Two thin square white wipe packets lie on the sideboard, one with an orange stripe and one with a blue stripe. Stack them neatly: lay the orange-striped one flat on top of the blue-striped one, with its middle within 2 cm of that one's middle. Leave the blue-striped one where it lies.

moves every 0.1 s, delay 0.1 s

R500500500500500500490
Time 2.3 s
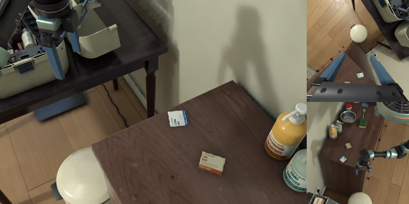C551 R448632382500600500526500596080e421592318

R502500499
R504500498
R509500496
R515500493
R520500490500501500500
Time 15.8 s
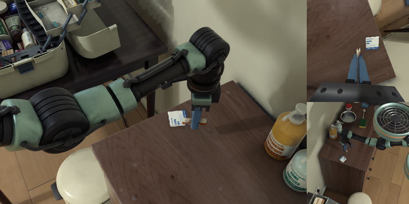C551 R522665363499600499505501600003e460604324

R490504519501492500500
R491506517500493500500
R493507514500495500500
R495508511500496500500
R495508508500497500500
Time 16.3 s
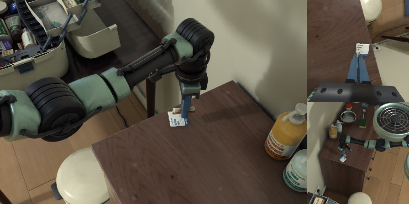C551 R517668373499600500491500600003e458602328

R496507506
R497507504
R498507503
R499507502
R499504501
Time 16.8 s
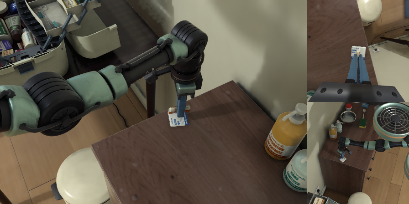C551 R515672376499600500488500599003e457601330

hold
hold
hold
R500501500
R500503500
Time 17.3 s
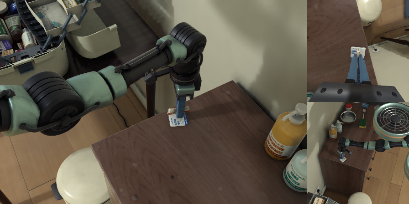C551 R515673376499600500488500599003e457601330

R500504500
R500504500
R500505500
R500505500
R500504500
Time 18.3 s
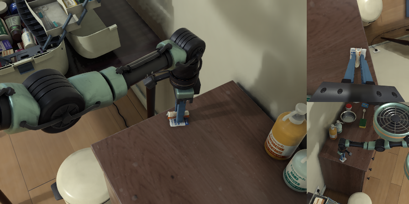C551 R515676376499600500488500599013e458600331

hold
R500500500500500500504
hold
R500500500500500500505
hold
R500500500500500500504
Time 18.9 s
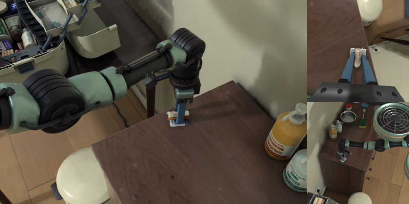C551 R515676376499600500488500599022e458600331

hold
R500500500500500500504
hold
R500500500500500500504
hold
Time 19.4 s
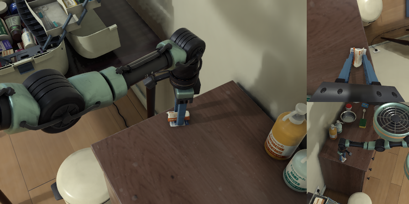C551 R515676376499600500488500599030e458600331

hold
hold
R500500500500500500504
hold
R500500500500500500504
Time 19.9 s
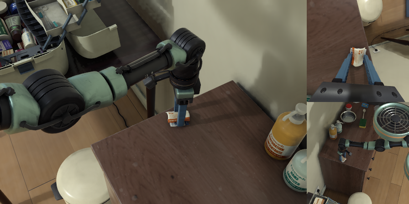C551 R515676376499600500488500599038e458600331

hold
R500500500500500500503
hold
R500500500500500500504
hold
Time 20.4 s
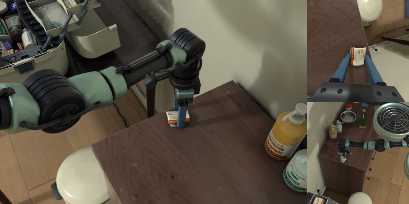C551 R515676376499600500488500599045e458600331

R500500500500500500504
hold
R500500500500500500506
hold
hold
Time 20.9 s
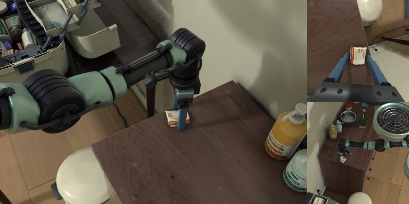C551 R515676376499600500488500599059e458600331

hold
R500500500500500500508
hold
hold
hold
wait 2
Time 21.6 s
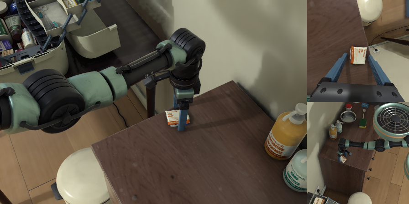C551 R515676376499600500488500599067e458600331

R500496500500500500504
R500491500500500500506
R499484499
R499478499
R500473500
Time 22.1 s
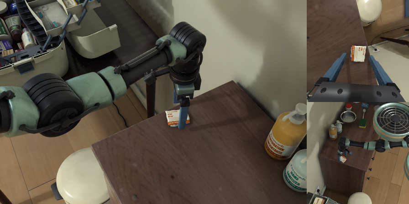C551 R515671376500600500488500599073e457602330

R500470500500500500504
R500468501
R499469500
R500472500
R500476500500500500504
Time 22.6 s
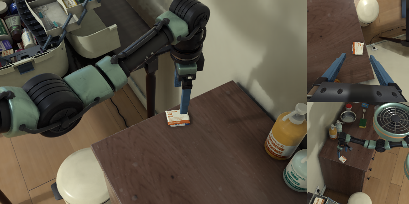C551 R515656376500600500488500599077e457602330

R500482500
R500488500
R501494500
hold
hold
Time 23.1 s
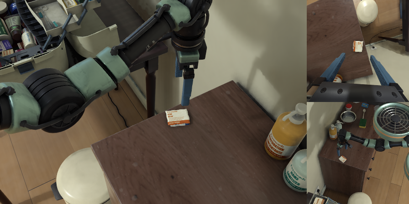C551 R515647376500600500488500599080e458600331

hold
hold
hold
hold
hold
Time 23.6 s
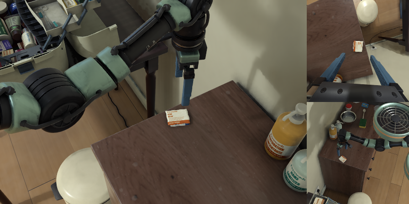C551 R515648376500600500488500599080e458599331

hold
hold
hold
hold
hold
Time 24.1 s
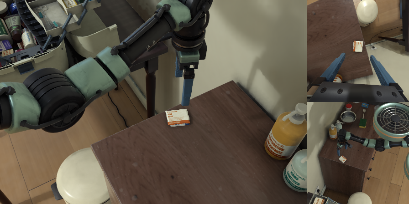C551 R515648376500600500488500599080e458599331

done
